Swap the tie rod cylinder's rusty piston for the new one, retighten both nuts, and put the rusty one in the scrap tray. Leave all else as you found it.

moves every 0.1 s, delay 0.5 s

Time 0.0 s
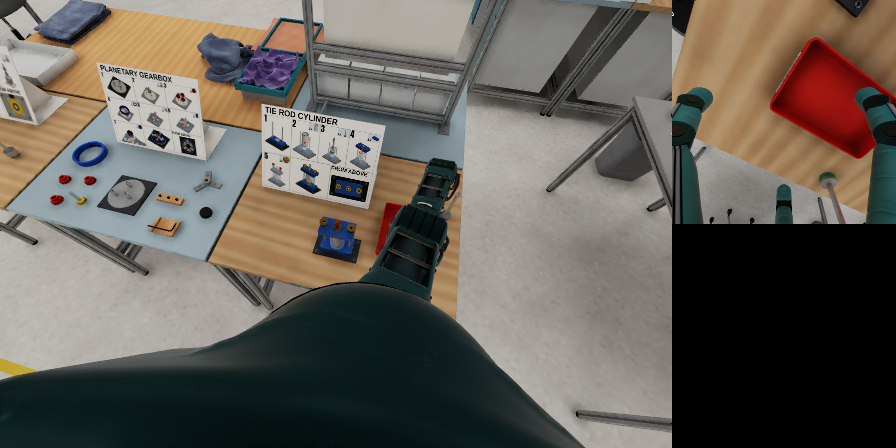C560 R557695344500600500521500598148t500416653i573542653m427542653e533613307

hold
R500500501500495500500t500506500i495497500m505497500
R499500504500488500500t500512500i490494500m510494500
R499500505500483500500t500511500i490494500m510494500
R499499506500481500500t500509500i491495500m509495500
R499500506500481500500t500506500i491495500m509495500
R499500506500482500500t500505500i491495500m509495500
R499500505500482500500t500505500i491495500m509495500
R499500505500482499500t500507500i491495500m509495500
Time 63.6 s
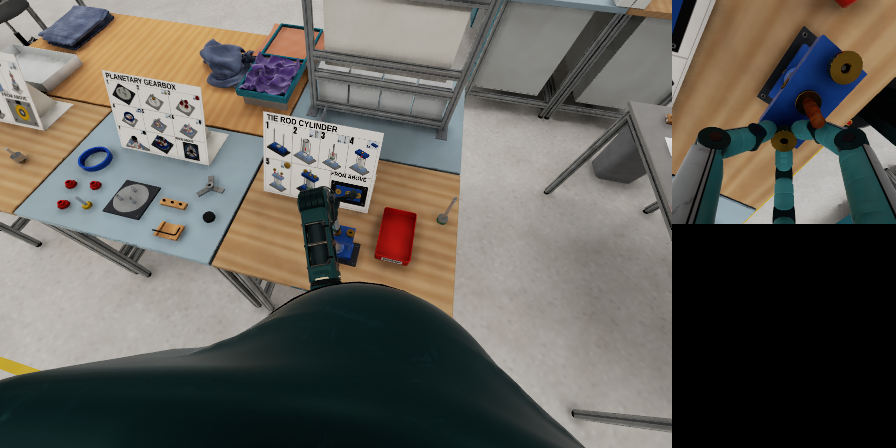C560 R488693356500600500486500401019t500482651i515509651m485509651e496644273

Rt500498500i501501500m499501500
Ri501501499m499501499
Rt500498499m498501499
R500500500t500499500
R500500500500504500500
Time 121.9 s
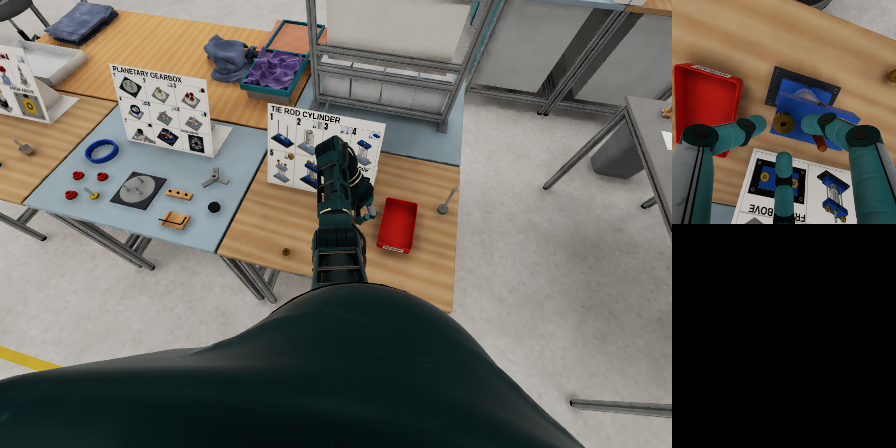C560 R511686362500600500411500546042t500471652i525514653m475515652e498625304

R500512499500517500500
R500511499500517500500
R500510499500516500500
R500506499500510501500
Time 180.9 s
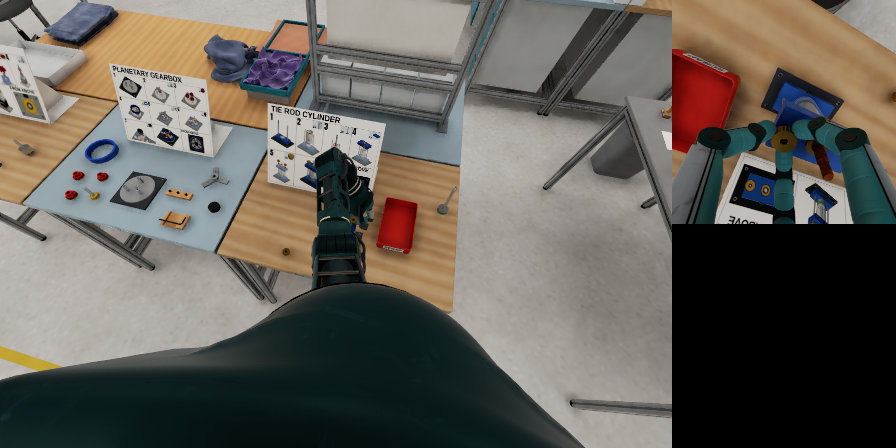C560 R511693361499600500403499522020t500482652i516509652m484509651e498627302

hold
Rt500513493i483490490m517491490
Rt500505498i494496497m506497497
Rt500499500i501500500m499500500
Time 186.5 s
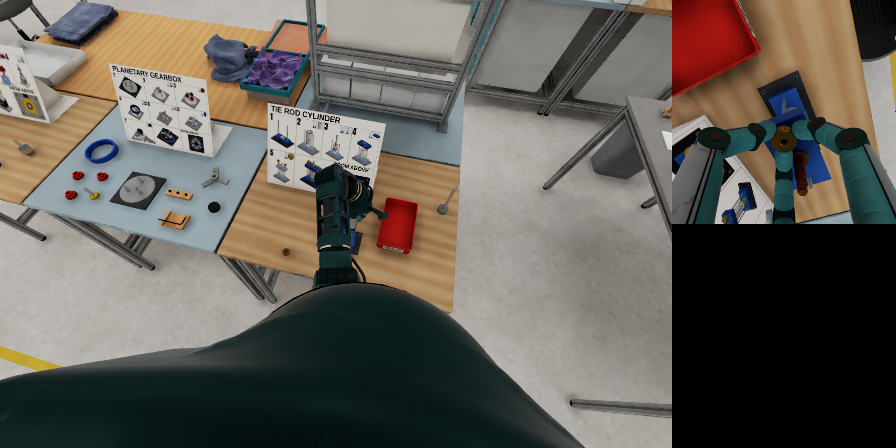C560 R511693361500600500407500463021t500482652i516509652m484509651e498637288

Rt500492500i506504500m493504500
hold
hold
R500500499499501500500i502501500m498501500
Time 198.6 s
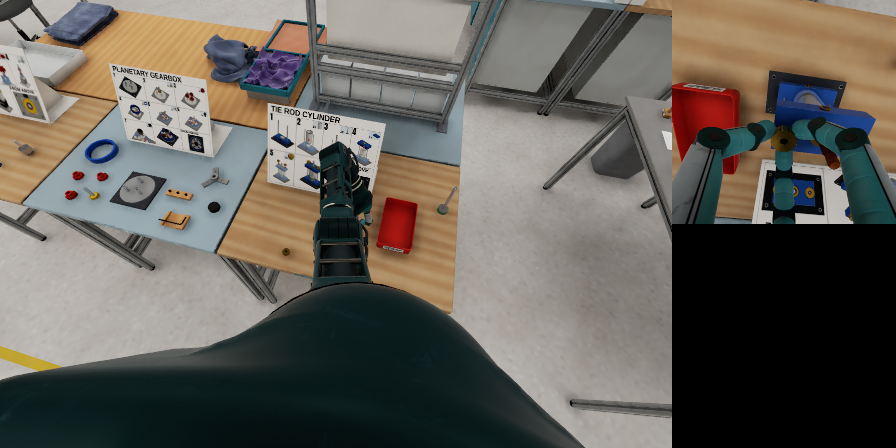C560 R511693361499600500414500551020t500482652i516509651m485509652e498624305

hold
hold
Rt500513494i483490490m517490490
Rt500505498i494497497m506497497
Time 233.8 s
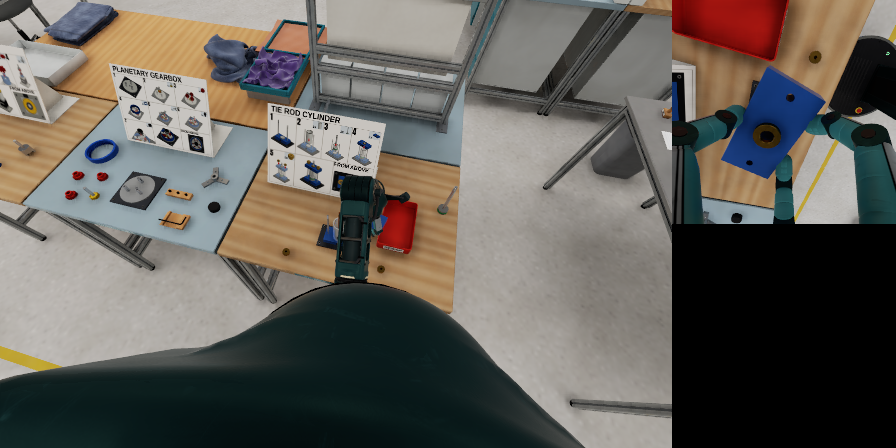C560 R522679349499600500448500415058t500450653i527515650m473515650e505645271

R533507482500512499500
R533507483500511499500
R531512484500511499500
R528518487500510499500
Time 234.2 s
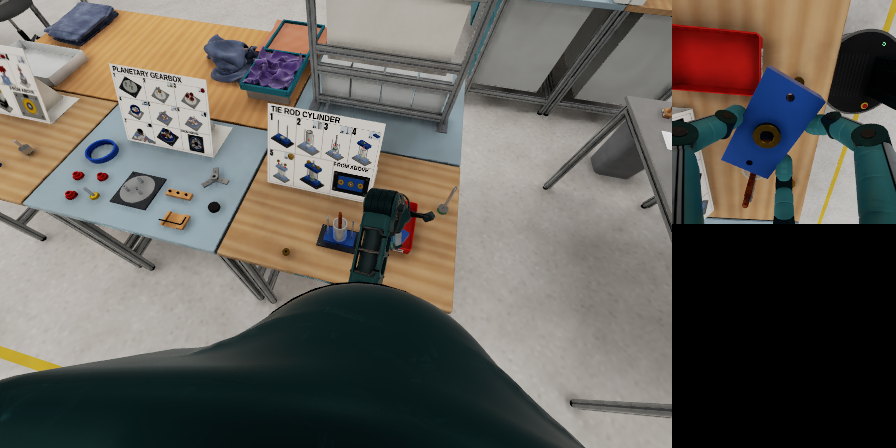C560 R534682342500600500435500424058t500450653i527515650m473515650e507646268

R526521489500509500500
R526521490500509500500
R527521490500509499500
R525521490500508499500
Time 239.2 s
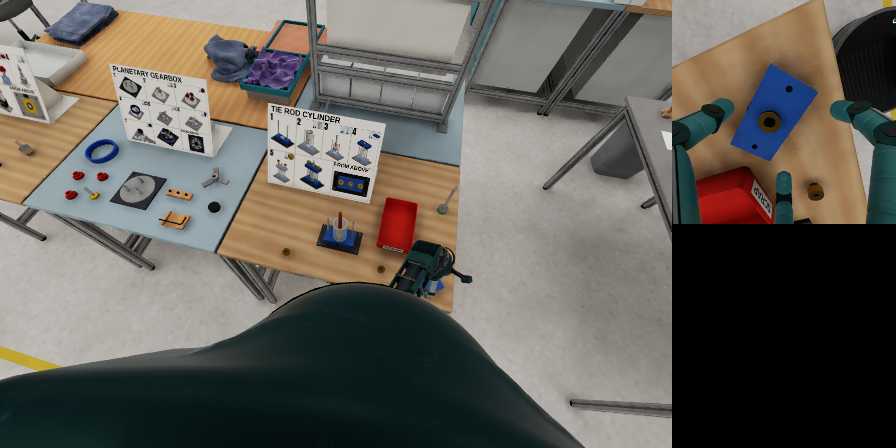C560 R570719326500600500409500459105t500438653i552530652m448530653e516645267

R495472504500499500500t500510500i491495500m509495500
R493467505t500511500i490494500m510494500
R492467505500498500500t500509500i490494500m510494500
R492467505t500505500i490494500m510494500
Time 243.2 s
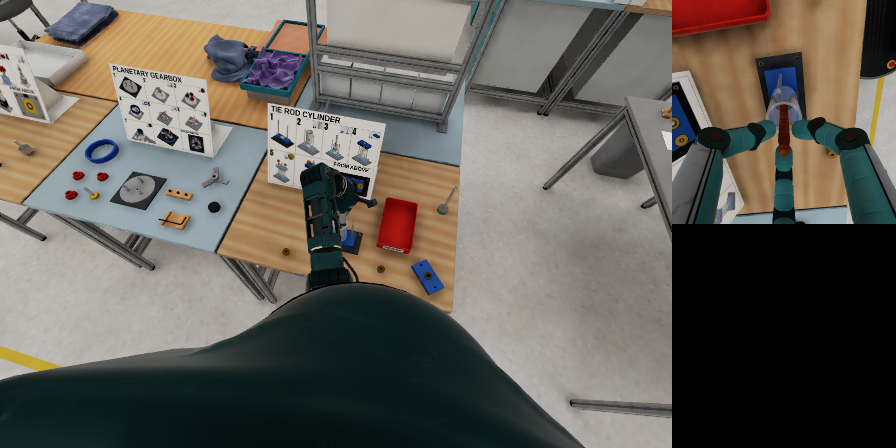C560 R501691364500600500421500439020t500482652i516509652m484509652e495637288

Rt500505500i496498500m505497500
Rt500505500i496498500m505497500
Rt500505500i496498500m505497500
Rt500501500i496497500m503498500
Rt500509495i488493493m512493492
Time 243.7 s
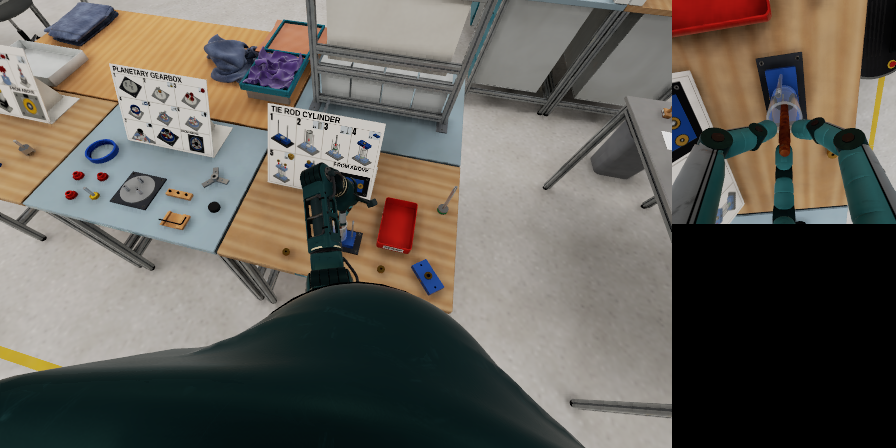C560 R501691364500600500421500439016t500485653i514508652m486508653e495637288

Rt500519489i477487483m524486482
Rt500526482i469482473m532482472
Ri470483475m531482474
Rt500524484
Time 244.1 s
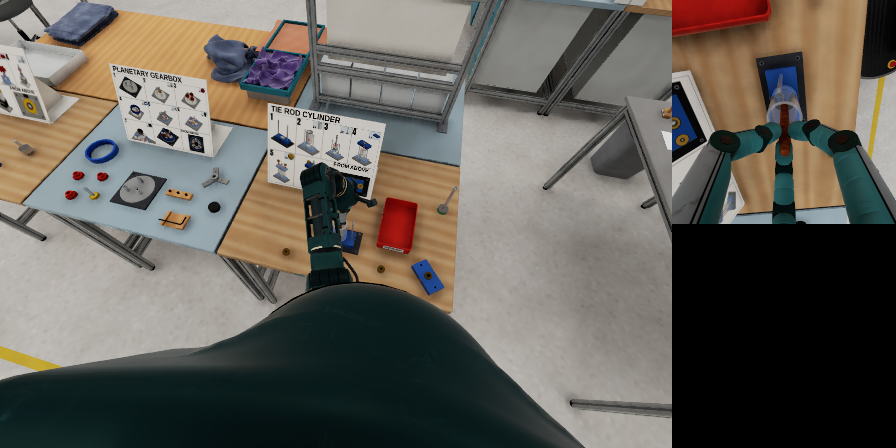C560 R501691364500600500421500439009t500488653i512507653m489506654e495637288

hold
Rt500518489i476486482m525486481
Rt500516491i479488485m522487484
hold
hold
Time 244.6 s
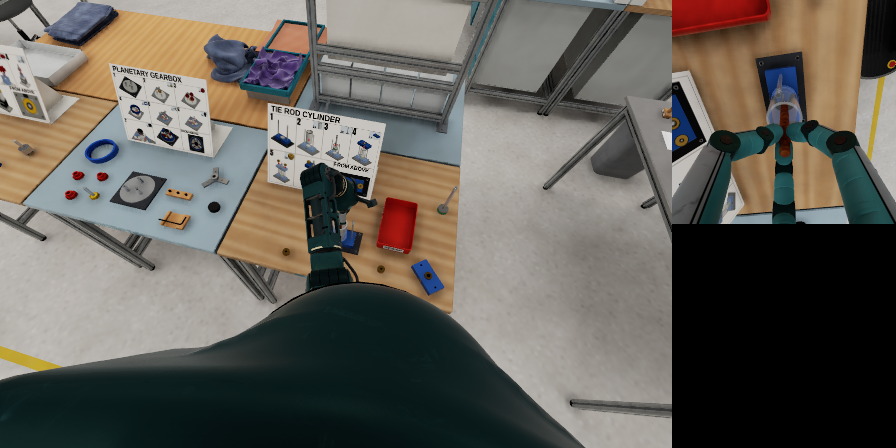C560 R501691364500600500421500439005t500490651i510506652m491505652e495637288

hold
R500499500
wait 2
R500497500
R500495499
R500495499
R500496499
R500495500
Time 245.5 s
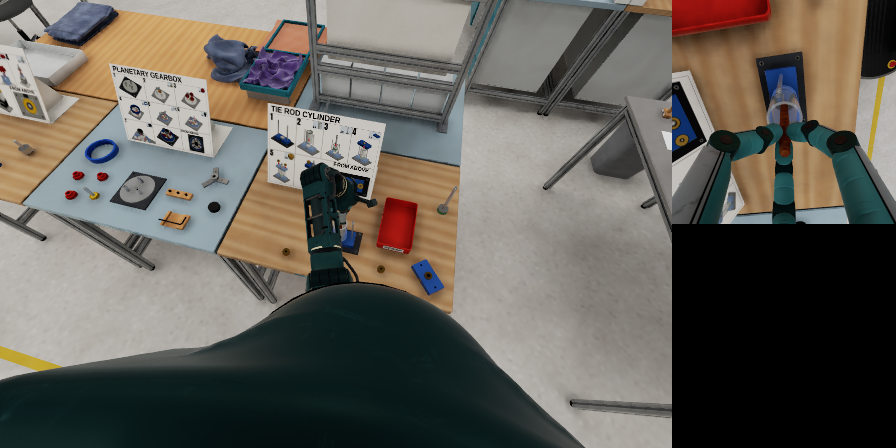C560 R501691364500600500421500439006t500489652i510506652m491505652e495637288

R500495500
R500492500
R500489499t500518489i477486482m524486482
R500487499t500520487i474485479m526485479
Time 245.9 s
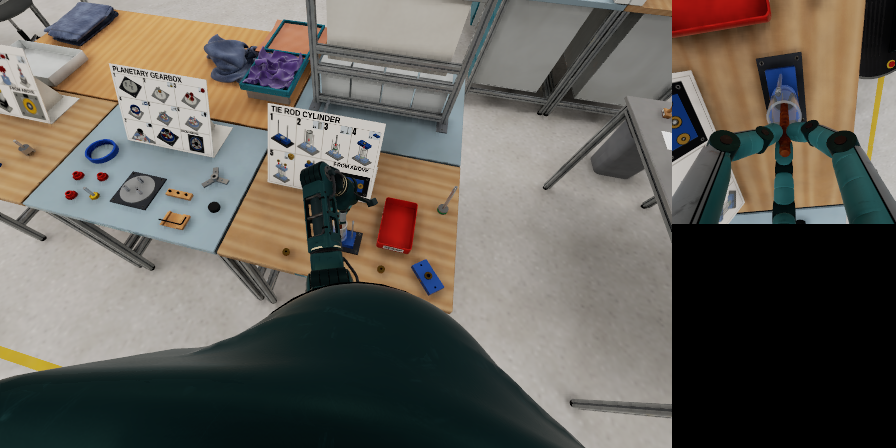C560 R501689364500600500421500439006t500489652i510506652m491505652e495637288

R500488500t500523485i471483476m529483476
R500488500t500524484i470483475m530482474
R500488500t500523485
R500488500
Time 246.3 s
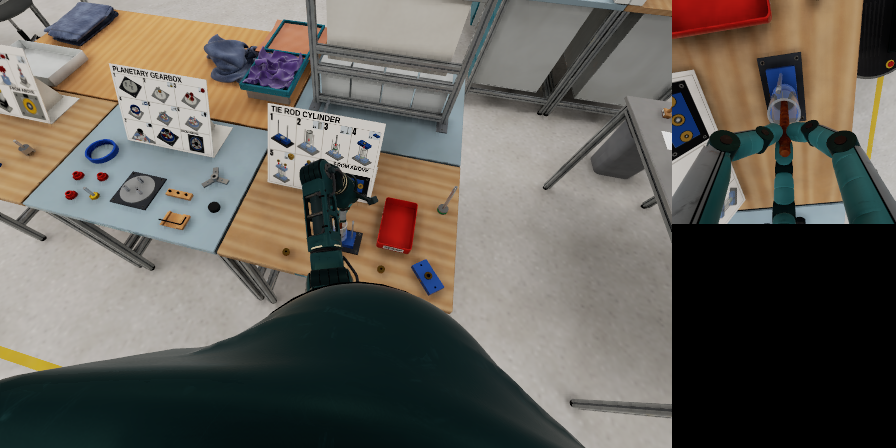C560 R501687364500600500421500439006t500489652i510506652m491505652e495637288

R500489500
R500493500
hold
hold
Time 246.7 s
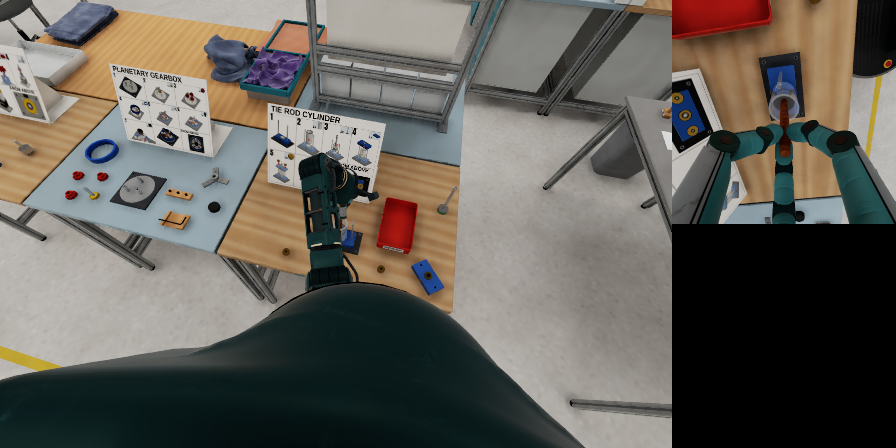C560 R501681364500600500421500439005t500490651i510506652m491505652e495637289

hold
hold
R500493500
R500488500
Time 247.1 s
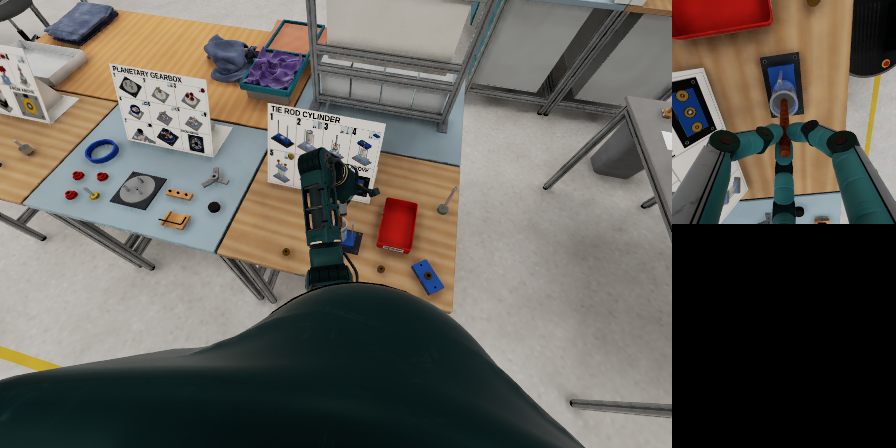C560 R501678364500600500421500439005t500490651i510506652m491505652e495636289

R500486500
R500486499
R500486499
R500486500
R500486500
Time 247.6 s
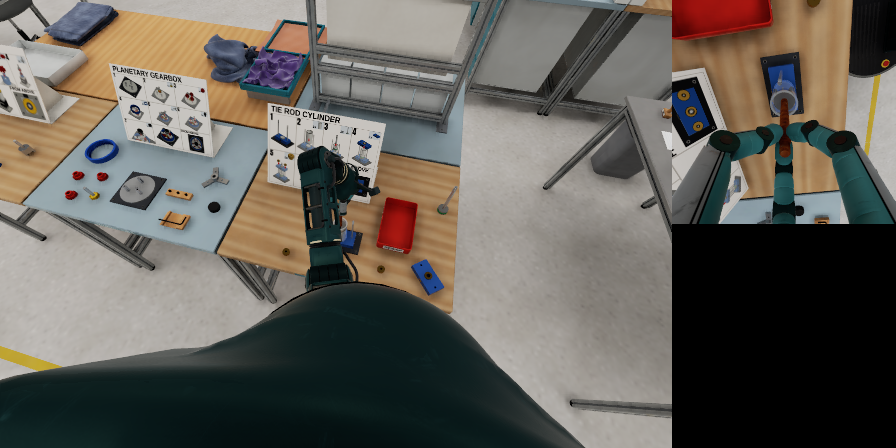C560 R501677364500600500421500439005t500490651i510506652m491505652e495636289

R500487500
R500491500
hold
hold
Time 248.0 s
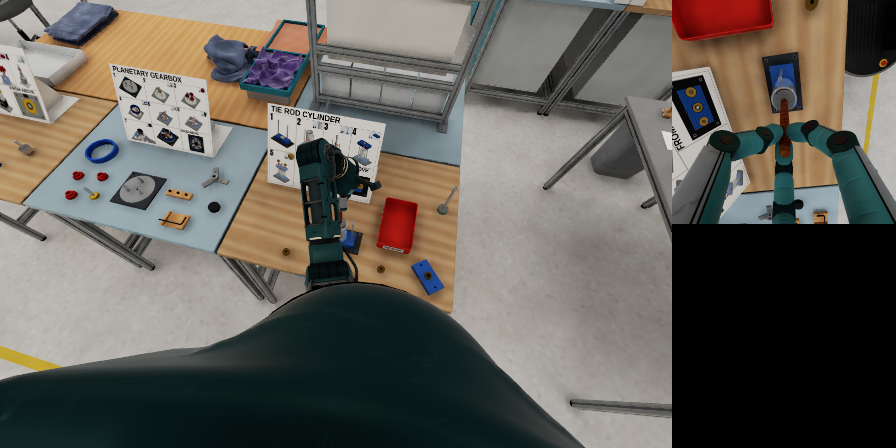C560 R501671364500600500421500439005t500490651i510506652m491505652e495635291

hold
hold
hold
R500500500
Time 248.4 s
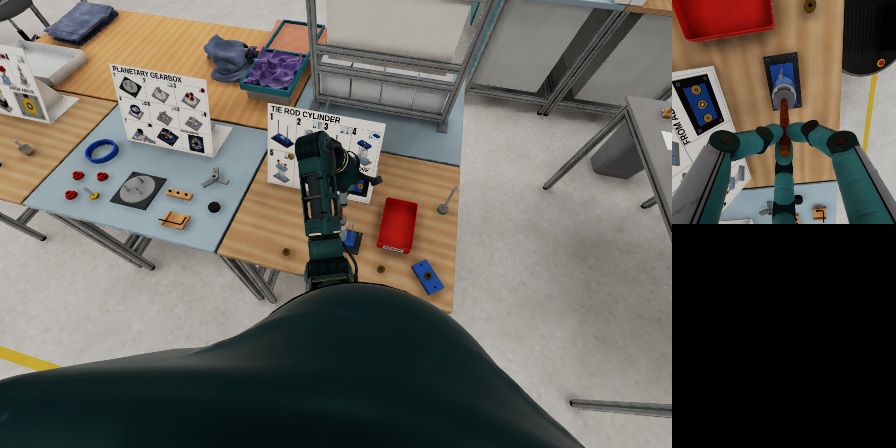C560 R501667364500600500421500439005t500490651i510506652m491505652e494634292

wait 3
R500490499
R500480499
R500475500
R503477500
R514485501
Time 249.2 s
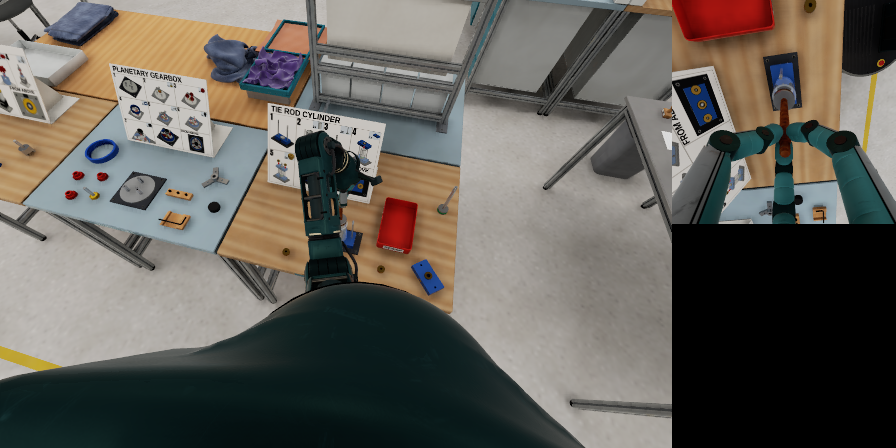C560 R501667364500600500421500439005t500490651i510506652m491505652e494634292

R526494501
R532497501
R533498501
R533501502
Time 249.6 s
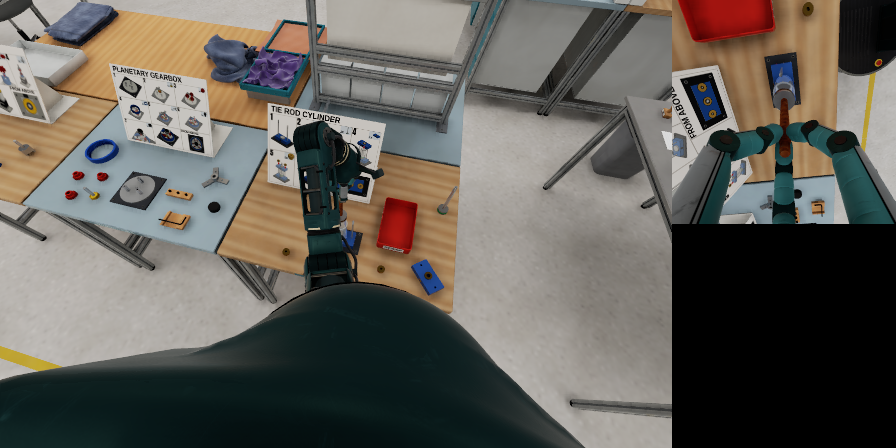C560 R501658364500600500421500439005t500490651i510506652m491505652e494632295

R534504503
R534505504500501500500
R535506504
R535506504501501500500
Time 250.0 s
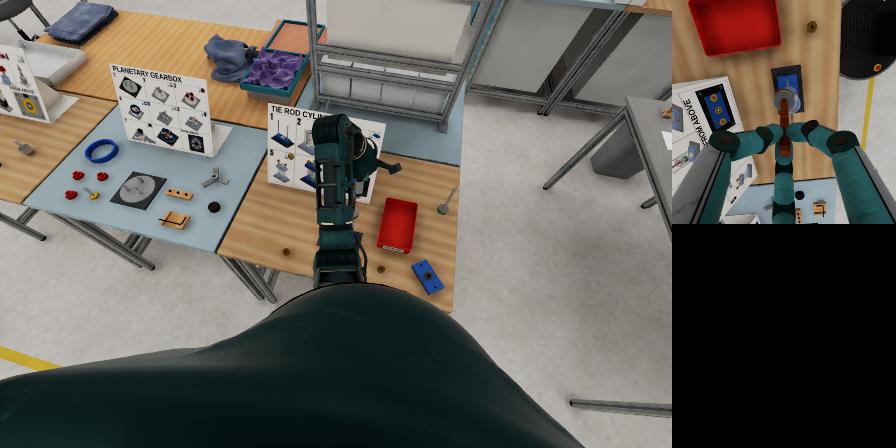C560 R514656364500600500421499439005t500490651i510506652m491505652e500632296

R535505503501502499500
R534505503
R532507504500501500500
R525516504500501500500
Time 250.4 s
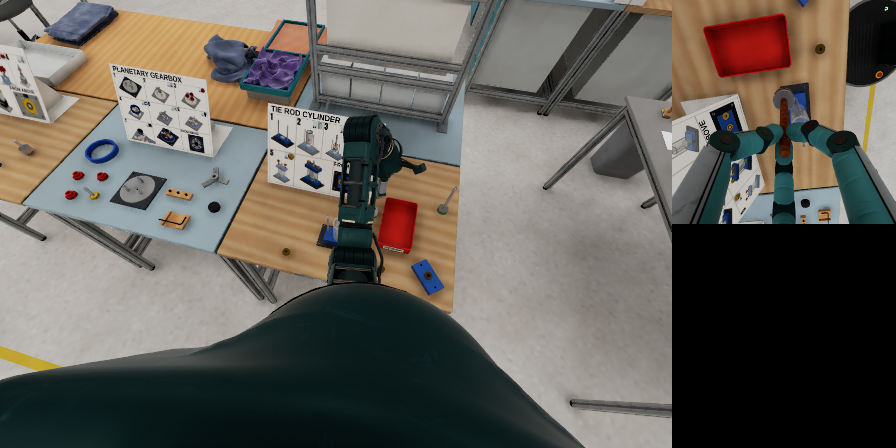C560 R527658366499600499420499439005t500490651i510506652m491505652e505631297

R517525503
R514530502501501499500
R512531502501501500500
R507530501500501500500
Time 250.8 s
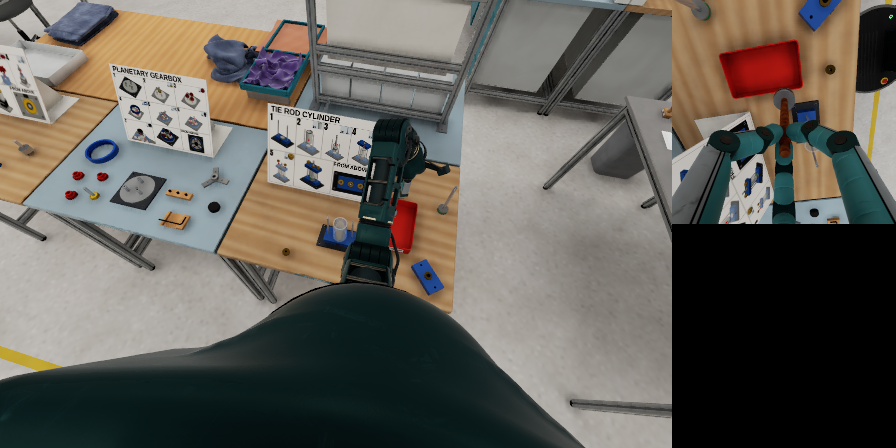C560 R543662368499600500419499441005t500490651i510506652m491505652e514629298

R502529500
R500529500
R500529500
R500529500
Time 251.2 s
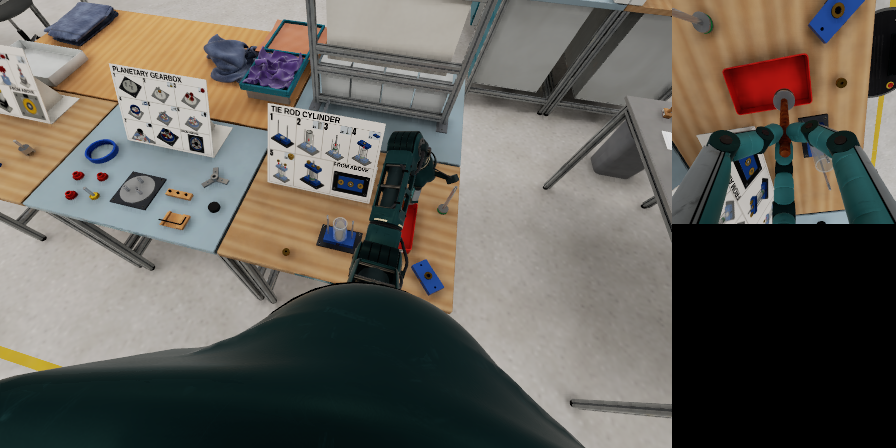C560 R550674369499600500418499442005t500490651i510506652m491505652e517629297

R500526500
R500515499
R500504499
hold
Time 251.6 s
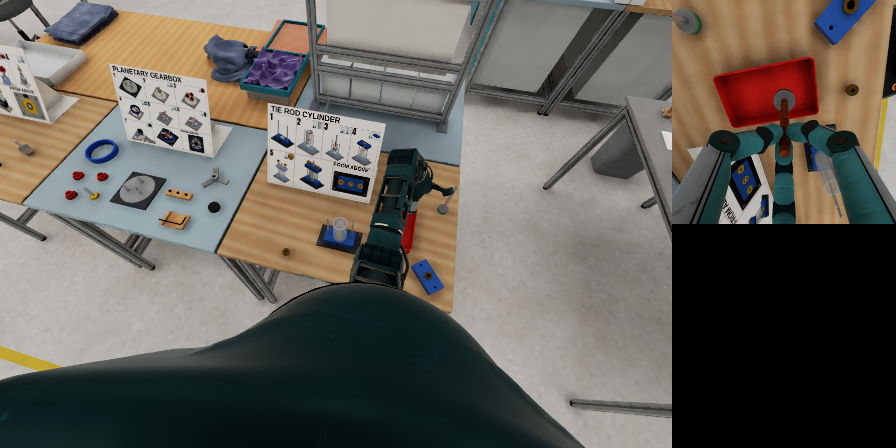C560 R551687369500600499418499443005t500490651i510506652m491505652e517630297

R500499500
hold
hold
R500502500
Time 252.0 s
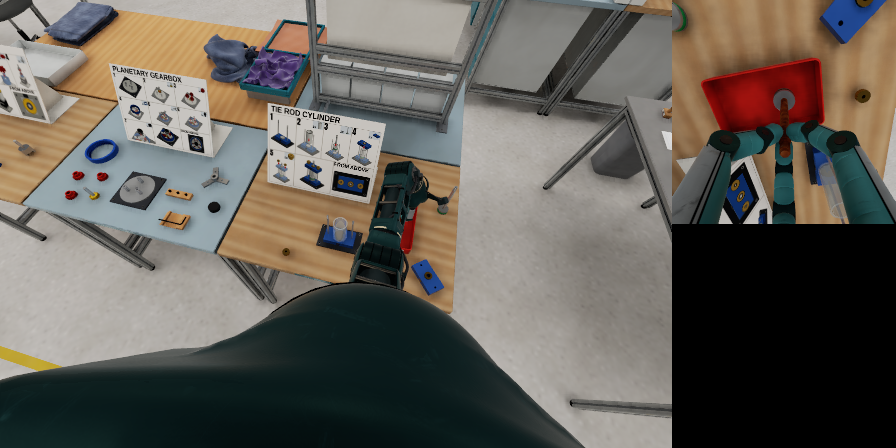C560 R551695369500600499418499443005t500490651i510506652m491505652e517629296

R500505500
R500506500
R500505500
R499505499
R499503500
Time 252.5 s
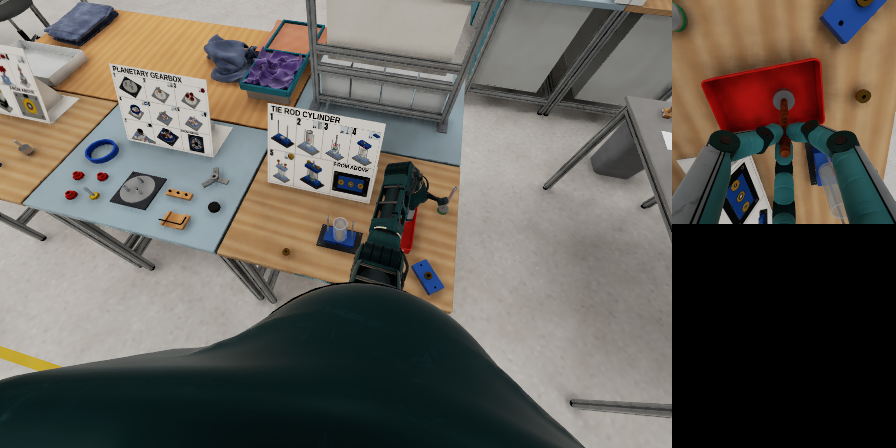C560 R551695369500600500418500443005t500490651i510506652m491505652e517629297

R500503500
R500503500
hold
hold
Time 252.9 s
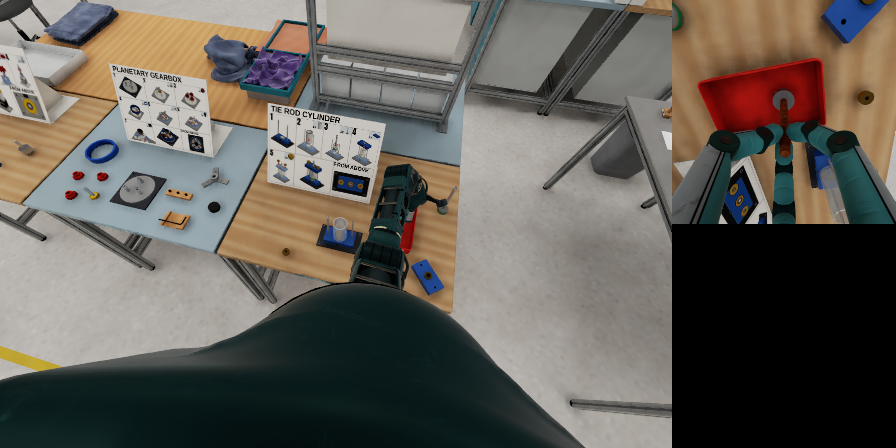C560 R551698369500600499418499443005t500490651i510506652m491505652e517629297

hold
R500502500t500517490i476486482m524486482
Rt500506497i491495495m509495495
Rt500499500i501500500m499500500
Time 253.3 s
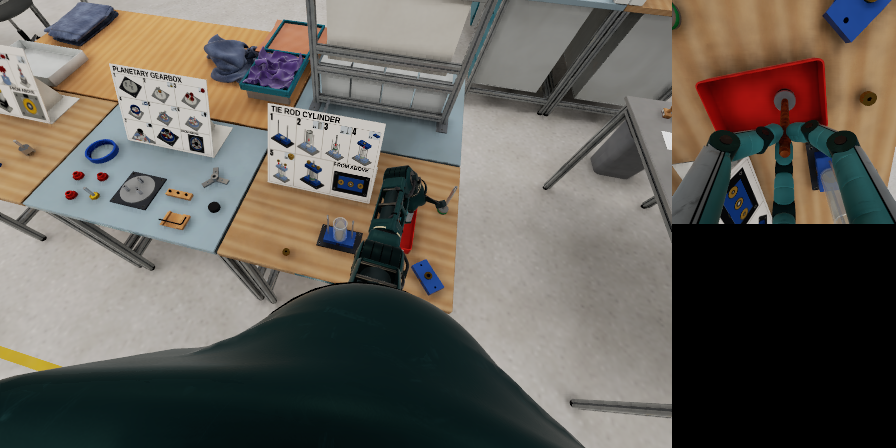C560 R551699370500600500418500443005t500490651i510506652m491505652e517629298

Rt500499500
Rt500498500i501501500m499501500
Rt500498500i501501500m499501500
Rt500494500i504503500m494503500
Rt500488500i511506500m489507500
Rt500488500i511506500m488507500
Ri508504500m492505500
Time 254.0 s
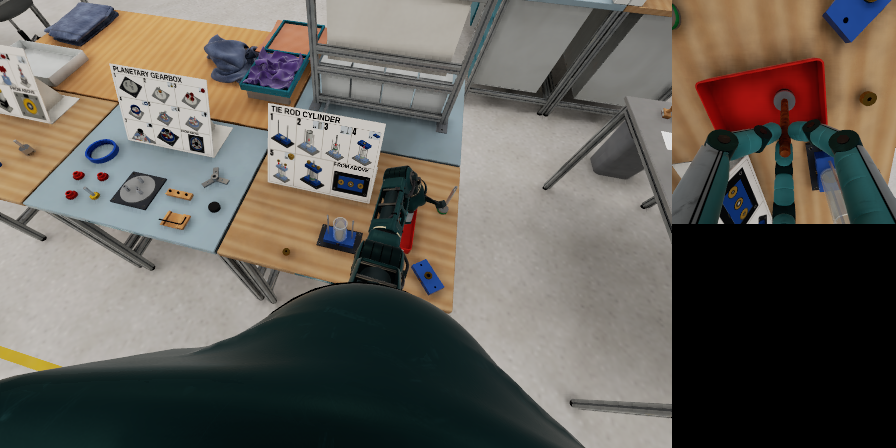C560 R551699370500600500418500443010t500488652i512507652m489506652e517629298

R500500500
hold
hold
hold
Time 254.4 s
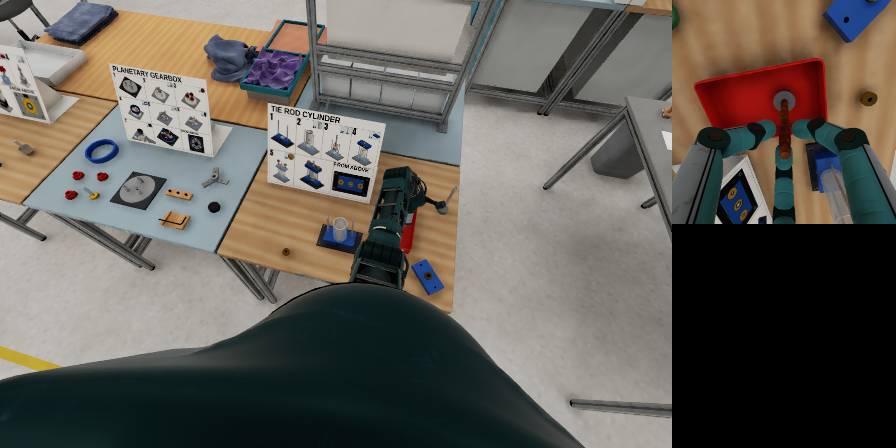C560 R551700369500600500418500443030t500477652i520512652m480511652e517629298

R500492499
R500483499
R500480500
R500480500
R500480500
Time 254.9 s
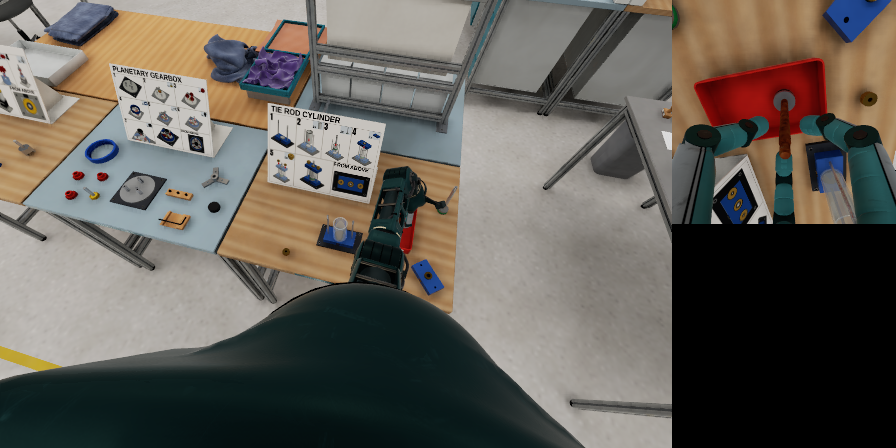C560 R551700369500600500418500443038t500473652i524514652m477514652e517629298

R500482500500500500500
R500489501
R500496500
hold
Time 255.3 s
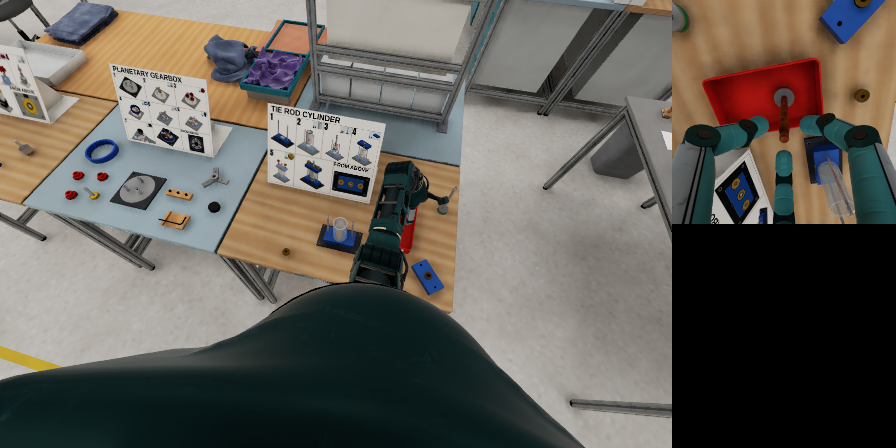C560 R551692369500600500418500443038t500473652i524514652m477514652e517630296

hold
R510487501500501500500t500496500i503501500m497502500
R519473501500502500500
R523467501500502500500
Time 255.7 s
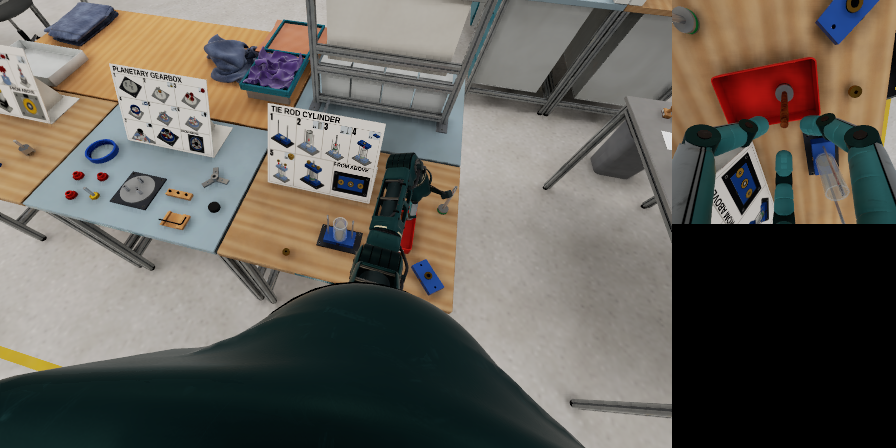C560 R551687369500600500418500443038t500473652i524514652m477514652e517630296

R524469500500503500500
R529474500500503500500
R535480500500503500500
R537483500500503500500
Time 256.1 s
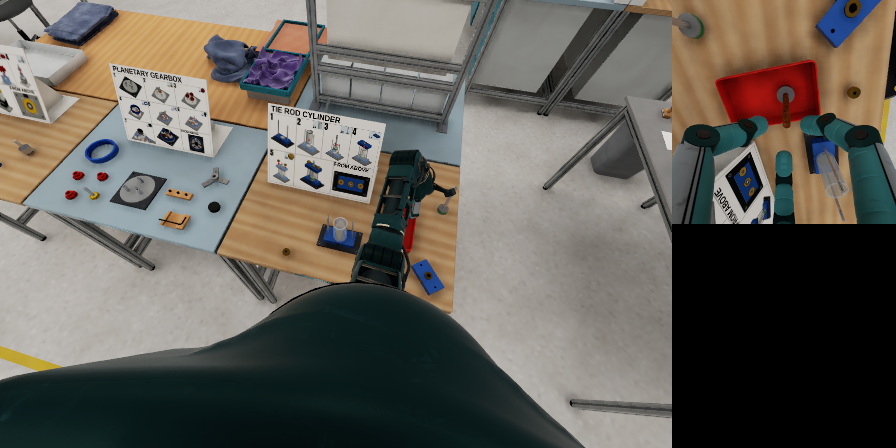C560 R555681370500600500417500444042t500471652i525515652m475515652e519629297

R538483500500503500500
R538483499500503500500
R539482499500502500500
R538482500500503500500
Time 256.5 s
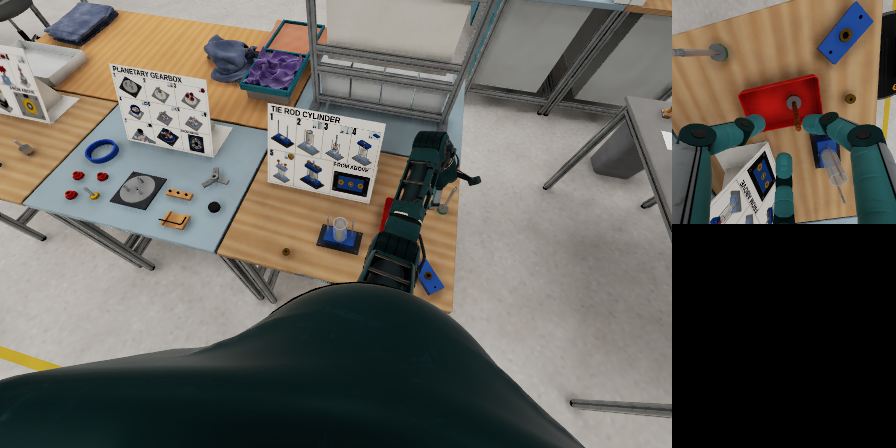C560 R565671370500600500415500447045t500469652i526515652m474515652e523625300

R535484500
R522490500500502499500
R508496500
hold
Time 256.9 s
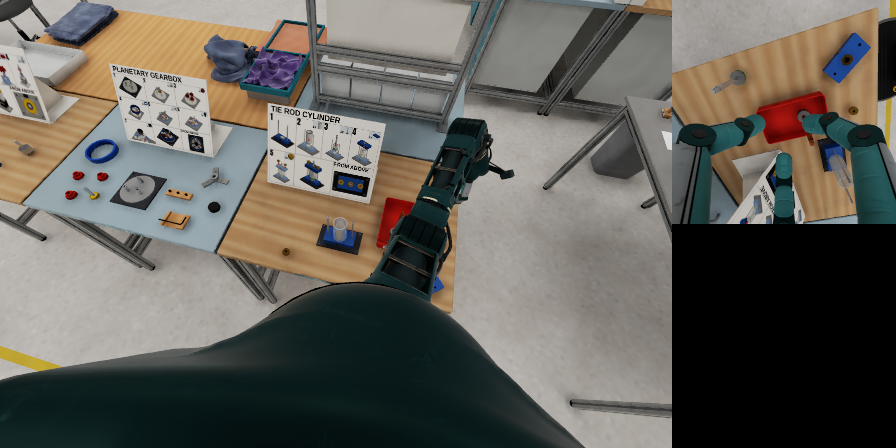C560 R582663370500600500413500451045t500469652i526515652m474515652e533617303

hold
hold
hold
B504500500
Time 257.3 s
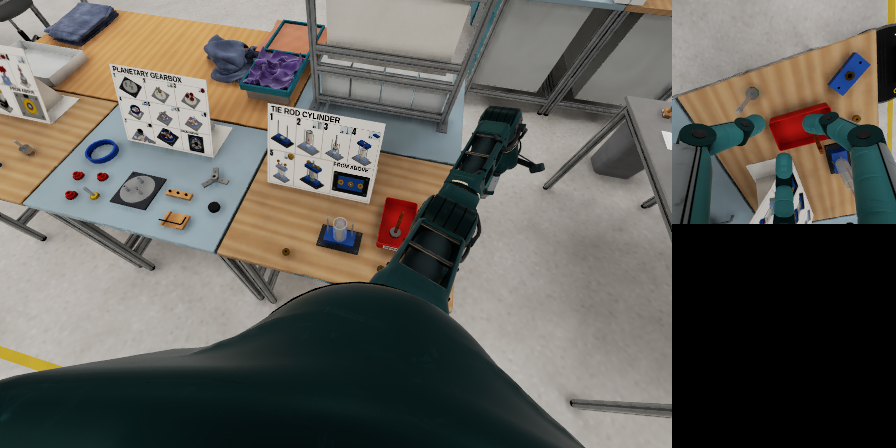C560 R594658370500600500411500454045t500469652i526515652m474515652e541606307

B516500500
B532500500
B545500500
B550500500
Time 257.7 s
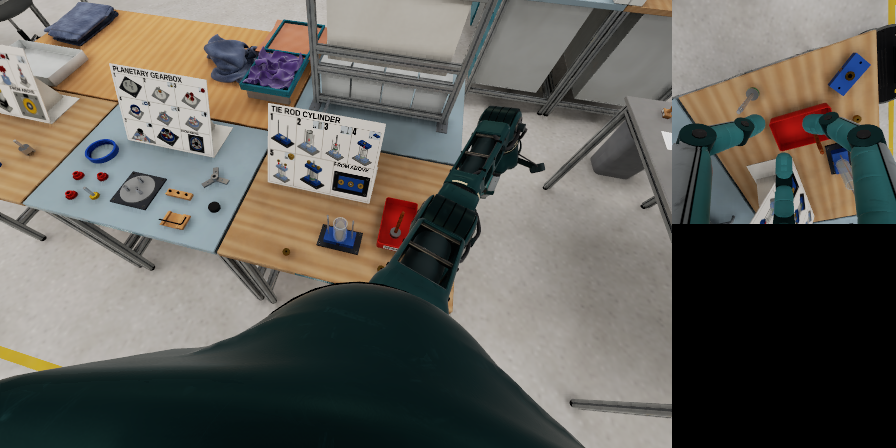C560 R594658370500600500411500454045t500469652i526515652m474515652e542606307

B547500500
B536500500
B519500500
hold
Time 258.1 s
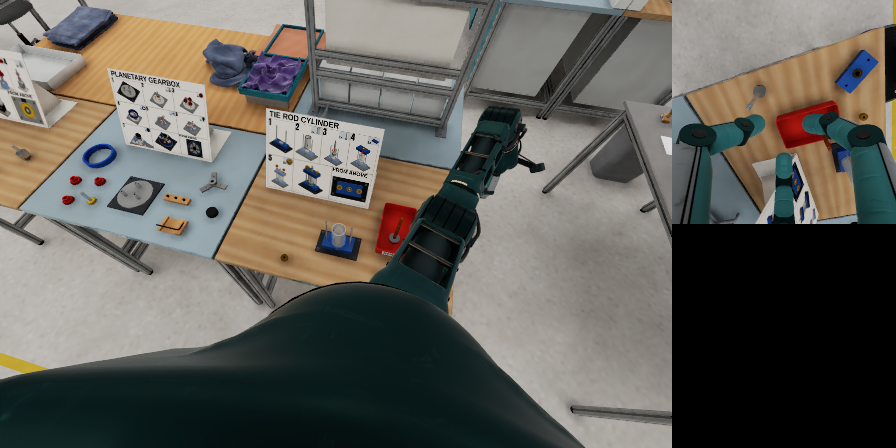C560 R594657371500600501411501454045t500469652i526515652m474515652e542606309

hold
hold
hold
hold
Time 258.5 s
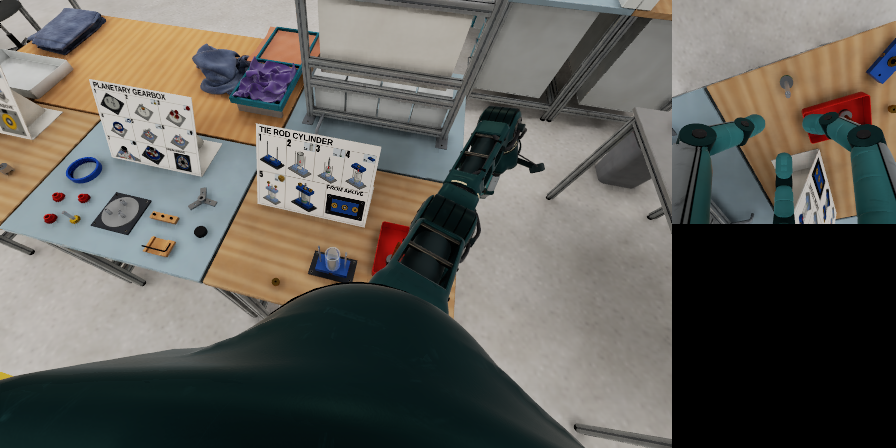C561 R594659368500600499411499453045t500469652i526515652m474515652e541606303

hold
hold
hold
hold
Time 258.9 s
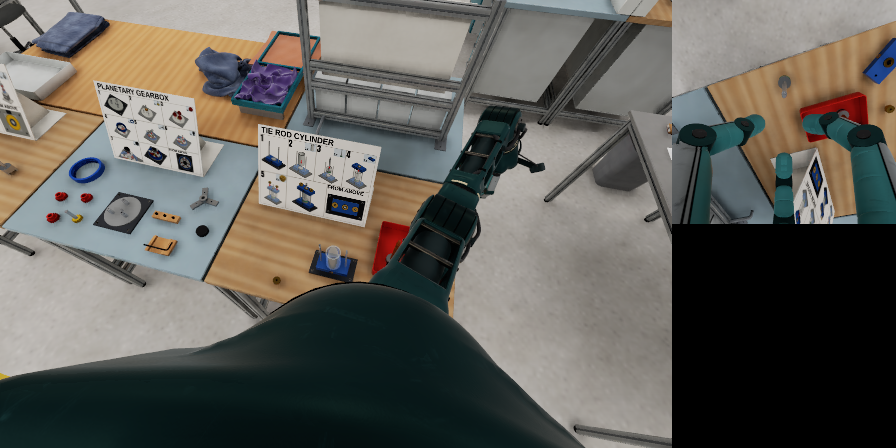C560 R594657371500600501411500454045t500469652i526515652m474515652e542606309

hold
R500503502
R500510502e500508500
R500516501e500516500
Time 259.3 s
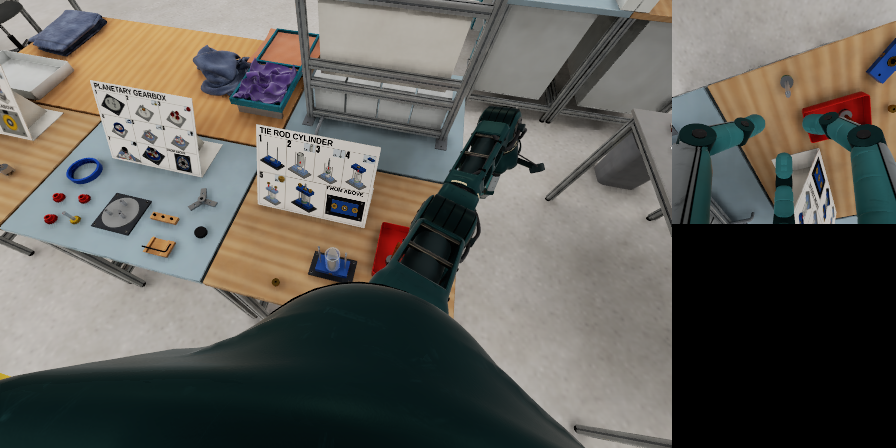C561 R594658369500600500411500454045t500469652i526515652m474515652e541606305

R500521499e500521500
R500525499e500521500
R500524499e500521500
R500520500e500520500
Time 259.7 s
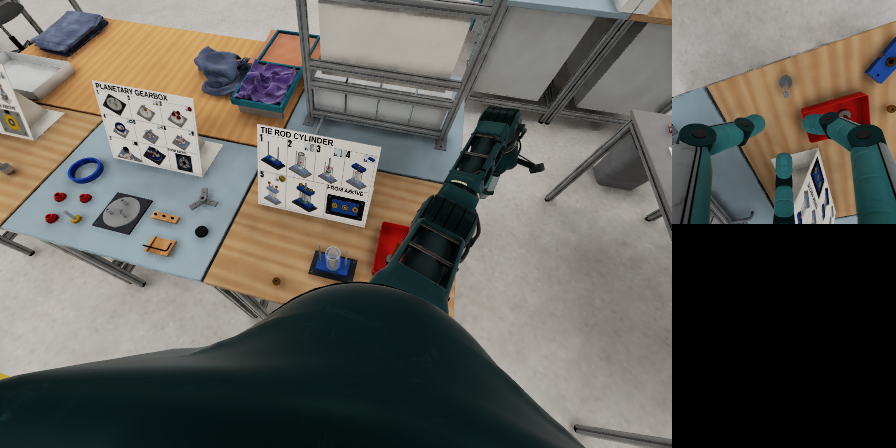C560 R594658370500600500411500454045t500469652i526515652m474515652e542606307

R500519501e500519500
R500519501e500519500
R500519500e500520500
R500519499e500520500
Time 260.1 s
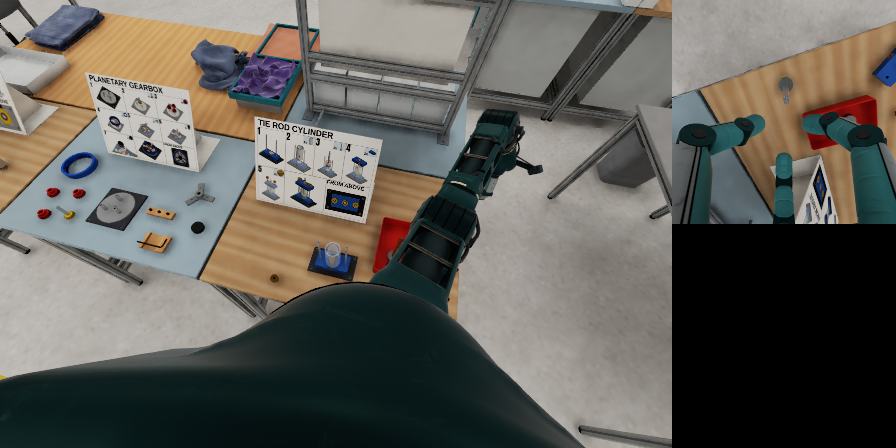C560 R594660370500600500411500454045t500469652i526515652m474515652e542606307

R500519500e500520500
R500519500e500521500
R500515500e500521500
R500508500e500513500
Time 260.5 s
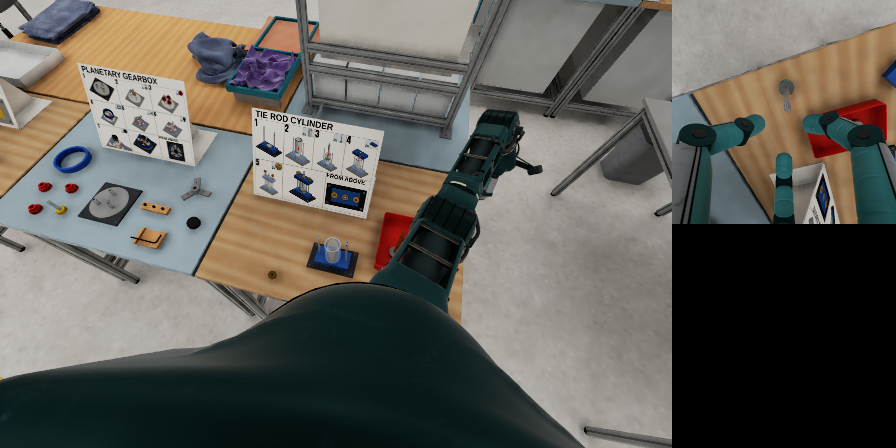C560 R594659370500600500411500454045t500469652i526515652m474515652e542606306

hold
hold
hold
hold
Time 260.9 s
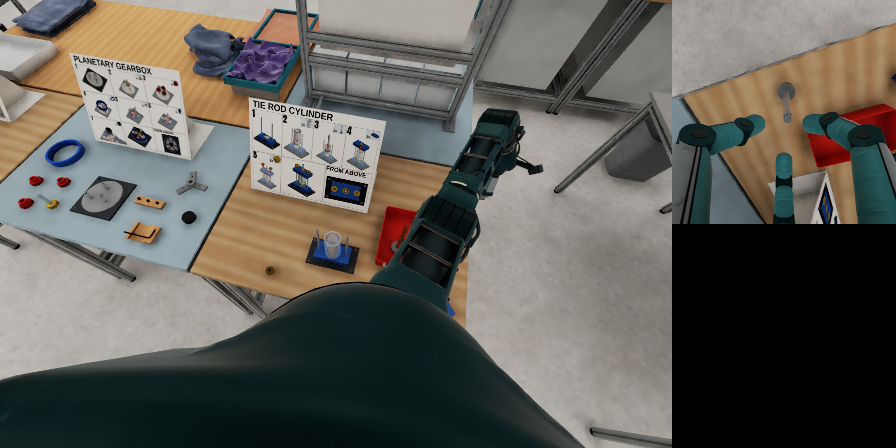C560 R594658370500600500411500454045t500469652i526515652m474515652e542606306

R500502500
R499504499t500505500i496498500m504498500
R499507498t500509500
R498508498t500504500i496498500m504498500
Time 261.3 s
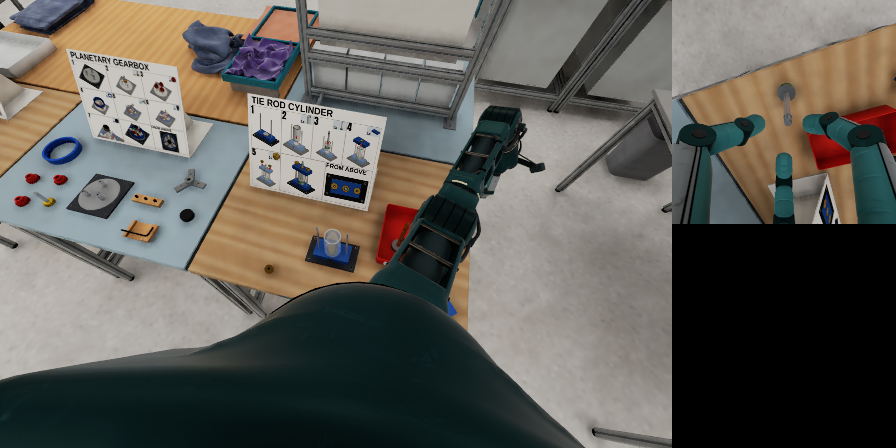C560 R594658370500600500411500454045t500469652i526515652m474515652e542606307

R499508498t500504500i496498500m504497500
R499510499t500503500i496498500m504498500
R500514499t500502500i497499499m503498499
R500516500t500510496i487493494m513492494
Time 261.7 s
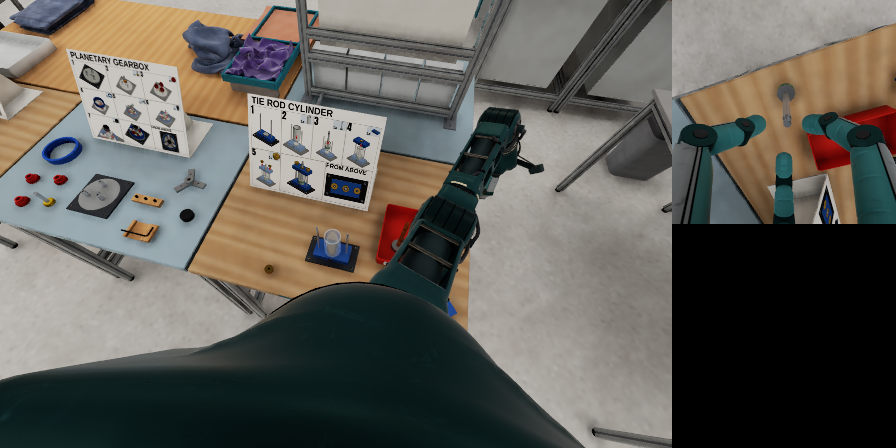C560 R594659369500600500411500454038t500474652i524514652m476514652e541607306

R500515500t500502500i497498499m503498499
R500515500t500508497i489494495m511494495
R500515500t500495502i505503503m495503503
R500509500t500496502
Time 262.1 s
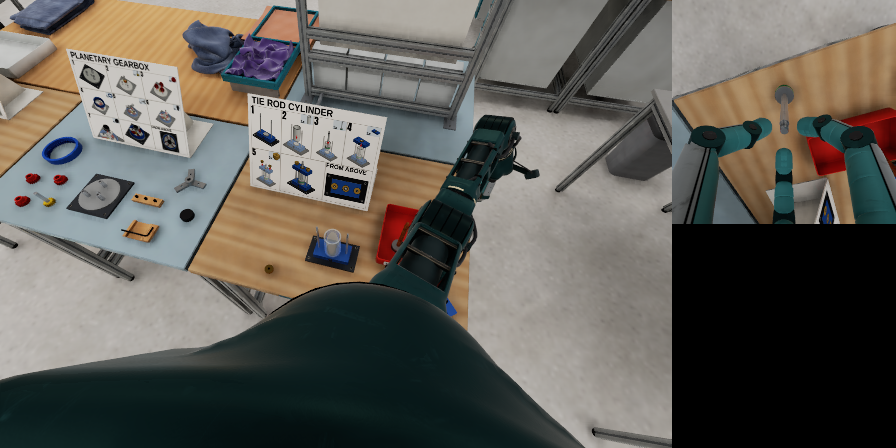C560 R593664369500600500411500453029t500478652i520512652m480512652e541608305

Rm493504504
hold
hold
Rt500505500i497498501m504497500
